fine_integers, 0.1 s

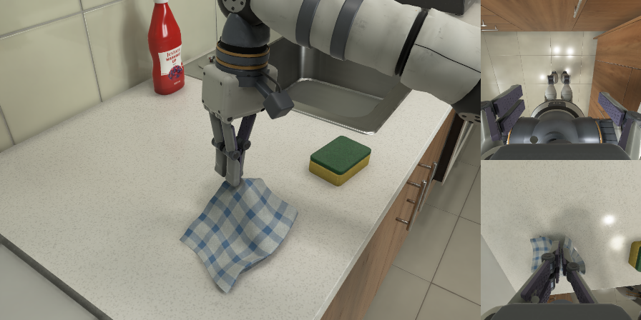R 317 -613 96, 10 -3 -99, -95 29 -10, 3. L 281 -21 217, 0 0 -100, 0 -100 0, 120. Camera 699 -331 456, -66 -46 -59, -58 82 0
31698,-61315,9576,-18347,24668,-1272,258,28053,-2139,21714,31411,12,5,11998

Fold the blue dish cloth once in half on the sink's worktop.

31742,-61283,9672,-18352,24655,-1253,539,28050,-2146,21718,31411,11,9,12000
